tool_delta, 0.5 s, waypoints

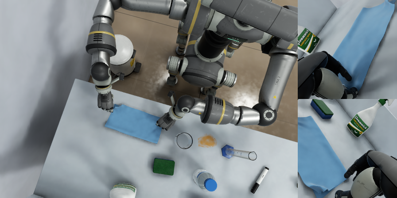R -164 974 141, 0 100 -5, 6 -5 -100, 16, tips 13 19 104, 13 59 105, 5 37 62, -9 34 56, -18 32 50. L 66 1046 72, -3 100 -3, 76 5 65, 6, tips 13 -26 103, 14 -53 104, 6 -37 57, -8 -34 51, -18 -33 46. Camera 1059, 0 99 17, 100 0 0

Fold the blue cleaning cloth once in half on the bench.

R500500500500500500499i500500500m500500500r500500500l500500500 L500493501500500500494t501487497i501512497m500500497r500498497l500500498
